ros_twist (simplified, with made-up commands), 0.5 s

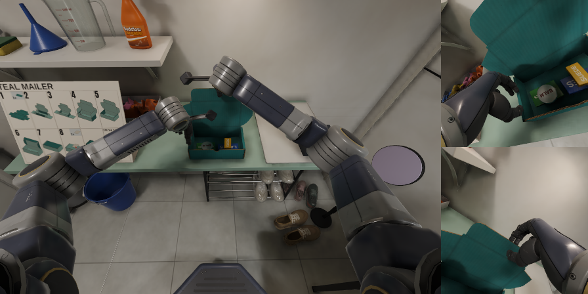R 676 2 225, 41 1 -91, 91 2 41, 18, tips 15 29 124, 23 63 125, 7 62 125, -10 40 66, -21 39 60. L 580 123 75, 0 -1 -100, -99 -15 0, 31, tips 15 -24 124, 23 -70 125, 6 -70 125, -10 -40 66, -21 -39 60. Base. Head 0 49. Camera 110 0 559, 66 0 -75, 0 -100 0

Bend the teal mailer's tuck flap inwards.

right_twist: {linear: {x: -0.019, y: 0.001, z: -0.004}, angular: {x: 0.00, y: -0.15, z: 0.03}}
right_gripper: {position: 0.004}
right_thumb: {thumb_x: 0.000, thumb_y: 0.013, thumb_z: 0.000}
right_index: {index_x: 0.000, index_y: -0.016, index_z: 0.000}
right_middle: {middle_x: 0.000, middle_y: -0.015, middle_z: 0.000}
right_ring: {ring_x: 0.000, ring_y: 0.000, ring_z: 0.000}
right_little: {little_x: 0.000, little_y: 0.000, little_z: 0.000}
left_twist: {linear: {x: 0.001, y: 0.001, z: -0.001}, angular: {x: 0.00, y: 0.00, z: 0.00}}
left_gripper: {position: 0.024}
left_thumb: {thumb_x: -0.001, thumb_y: 0.010, thumb_z: 0.002}
left_index: {index_x: 0.001, index_y: -0.003, index_z: 0.003}
left_middle: {middle_x: 0.000, middle_y: -0.003, middle_z: 0.001}
left_ring: {ring_x: 0.000, ring_y: 0.000, ring_z: 0.000}
left_little: {little_x: -0.001, little_y: 0.000, little_z: 0.001}
cmd_vel: {linear: {x: 0.000, y: 0.000}, angular: {z: 0.000}}
head: {pan: 0.00, tilt: 0.00}
